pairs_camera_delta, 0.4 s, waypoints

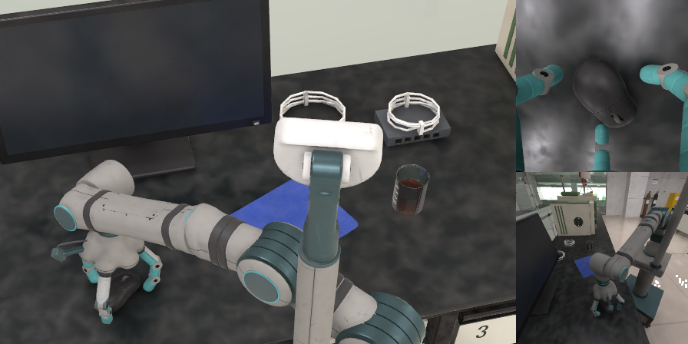R -288 244 1749, -4 77 64, 16 -62 76, 110, tips 0 -65 179, 56 32 178, -56 33 178. Camera 2312, 0 -69 -73

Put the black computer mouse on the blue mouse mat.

position x=+0 y=+0 z=+0 grip=-16 thumb thumb_x=+0 thumb_y=+9 thumb_z=+0 index index_x=-7 index_y=-4 index_z=+0 middle middle_x=+7 middle_y=-4 middle_z=+0
